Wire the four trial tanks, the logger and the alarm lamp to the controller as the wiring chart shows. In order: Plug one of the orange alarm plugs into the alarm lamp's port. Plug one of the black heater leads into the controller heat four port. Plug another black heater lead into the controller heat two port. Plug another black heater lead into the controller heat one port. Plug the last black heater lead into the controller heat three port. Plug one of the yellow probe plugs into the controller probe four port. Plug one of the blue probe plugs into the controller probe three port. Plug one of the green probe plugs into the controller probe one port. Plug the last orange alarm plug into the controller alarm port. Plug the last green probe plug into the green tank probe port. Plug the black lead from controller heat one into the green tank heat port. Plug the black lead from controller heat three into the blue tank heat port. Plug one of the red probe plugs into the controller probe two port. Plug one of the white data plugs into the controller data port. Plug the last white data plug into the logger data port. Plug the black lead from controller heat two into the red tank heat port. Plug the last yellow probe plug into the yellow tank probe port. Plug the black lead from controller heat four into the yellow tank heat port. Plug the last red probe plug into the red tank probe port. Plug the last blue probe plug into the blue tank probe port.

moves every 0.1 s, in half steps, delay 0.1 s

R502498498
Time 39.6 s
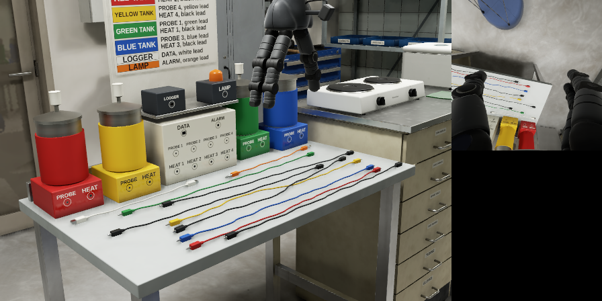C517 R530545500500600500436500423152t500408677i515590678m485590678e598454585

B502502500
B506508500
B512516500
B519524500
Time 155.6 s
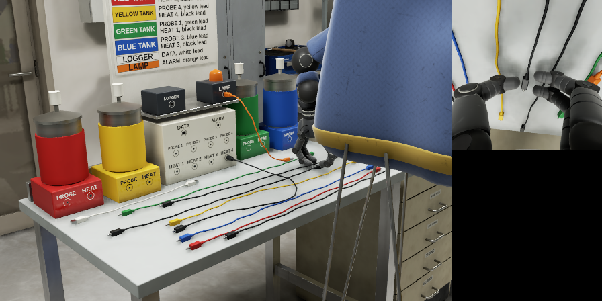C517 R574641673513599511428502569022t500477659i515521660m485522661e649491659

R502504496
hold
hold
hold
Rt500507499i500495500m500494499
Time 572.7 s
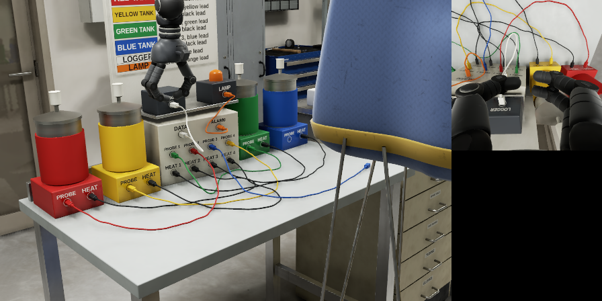C517 R460571625494600508418499442019t500478659i515520660m485520660e562447649

R523496550498504500500
R517496544500504500500e524504510
R515502536500504500500
R513508530
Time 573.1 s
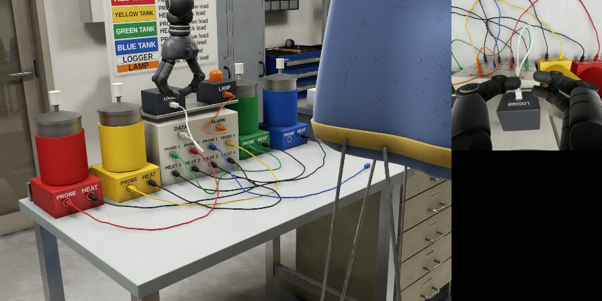C517 R465571637494600506417498445019t500478659i515520660m485520660e570447652

R508514524
R504516518e502526506
R502514512
R500512506
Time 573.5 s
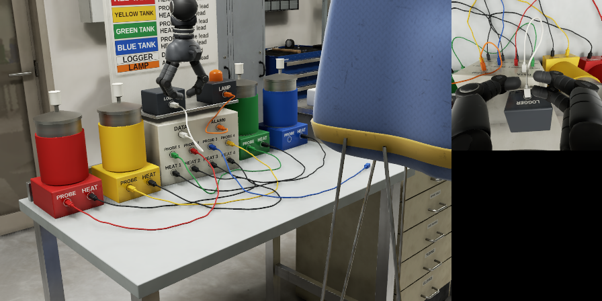C517 R467574643494600506416498446019t500478659i515520660m485520660e573450654

hold
R500500498
hold
hold
R500500496
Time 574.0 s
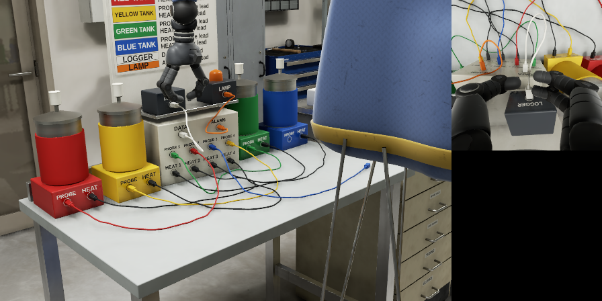C517 R467576644494600506416498446019t500478659i515520660m485520660e573452654

R500504496
R500508496502500500500
R502510498
R502510496
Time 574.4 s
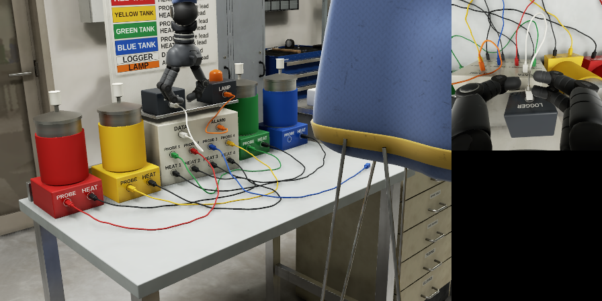C517 R467577644494600506416498446019t500478659i515520660m485520660e572452654

R500510498
R500508498
R502506498
R500502498
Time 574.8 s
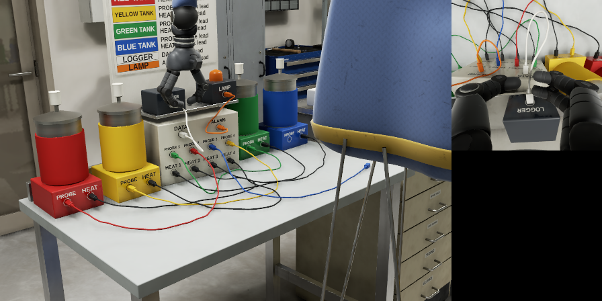C517 R467580644494600507416498446019t500478659i515520660m485520660e572454654

R500500498
hold
R500498496
hold
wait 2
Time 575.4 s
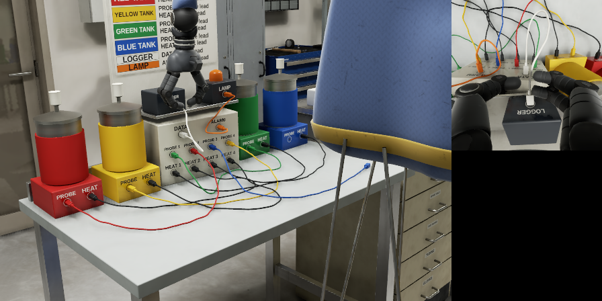C517 R467581644494600507416498446019t500478659i515520660m485520660e572455654

R502496498
R500498500
R500498500
R498498500
R498496500
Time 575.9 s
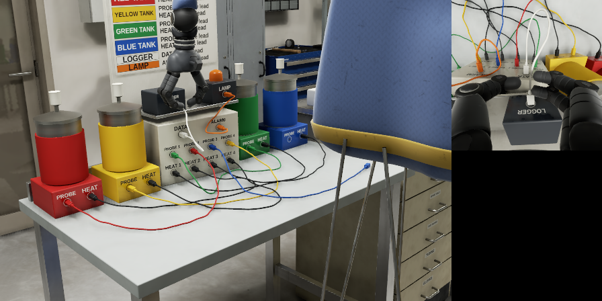C517 R467581645494600507416498446019t500478659i515520660m485520660e572455654

R498498500
R498498500
R498498500
R498496500
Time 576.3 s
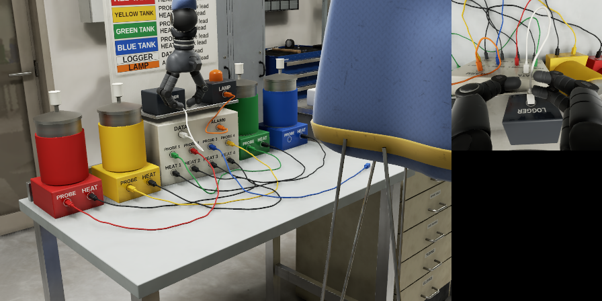C517 R467581646494600507416498446019t500478659i515520660m485520660e571455654

R498496498
R498496498
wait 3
R498496498
hold
R498498500
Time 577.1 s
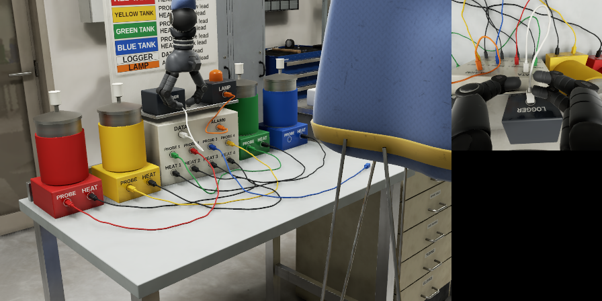C517 R466581646494600507416498445019t500478659i515520660m485520660e571455654

R498498502
hold
hold
R498498502
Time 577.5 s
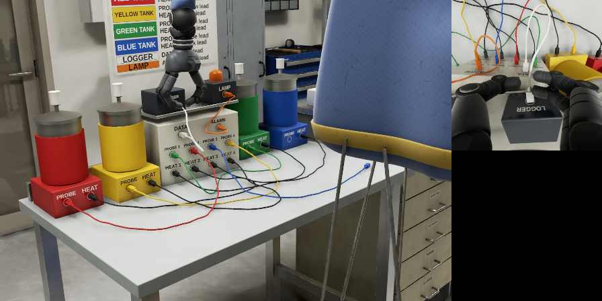C517 R466581646494600507416498445019t500478659i515520660m485520660e571455654

hold
hold
R496498502
hold
R496498504m500500501
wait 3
R498496500
R500496498m500500502
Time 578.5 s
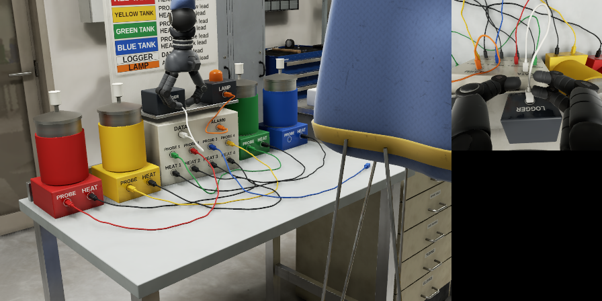C517 R466581646494600507417498445019t500478659i515520660m485520659e571455654

R502494496500502498500
R506494492m500501502
R506494490
R506494490m500501500
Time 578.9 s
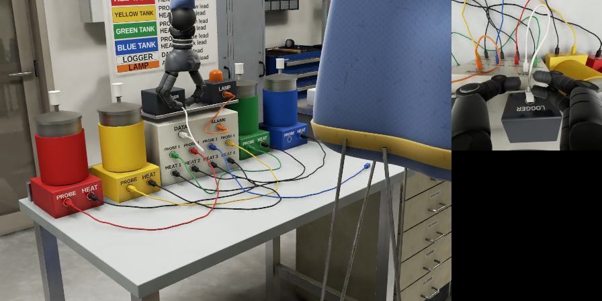C517 R466581646494600507416499445019t500478659i515520660m485520661e571455654

Rm500500499
R502496494
hold
hold
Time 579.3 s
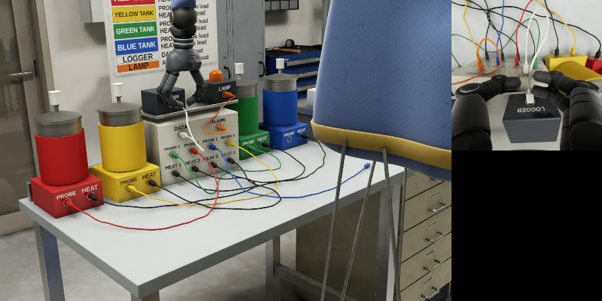C517 R467580645494600507416499446019t500478659i515520660m485520661e571455654

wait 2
R500498498
R500500500
hold
R500500500
R498498500
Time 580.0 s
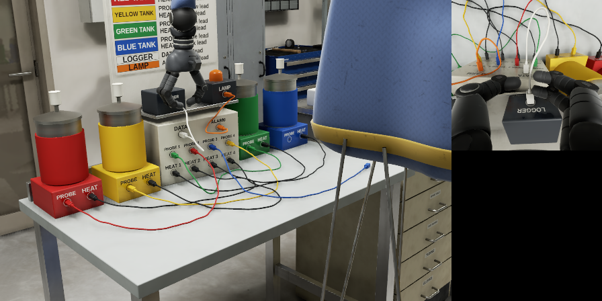C517 R467581645495600507416499446019t500478659i515520660m485520661e571455654

R498498500
R498496500
R498496500
R498496500
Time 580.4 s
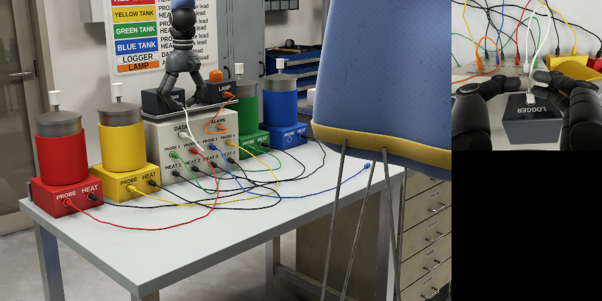C517 R466581646495600507416499446019t500478659i515520660m485520661e571455654

R496498500m500500499
R496498502
R496496502
R496496504
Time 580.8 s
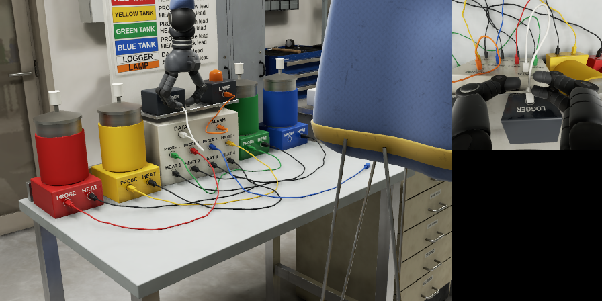C517 R466581646495600507416499445019t500478659i515520660m485520660e570455654

hold
Rm500500501
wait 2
R498496500
R500496498
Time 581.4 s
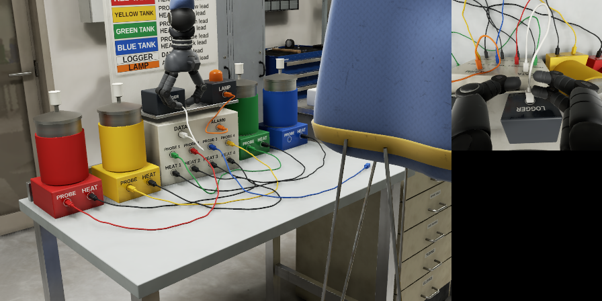C517 R466581646495600507416499445019t500478659i515520660m485520660e570456654

R504494494
R508488488m500500501
R508474486
R506460486e506480498
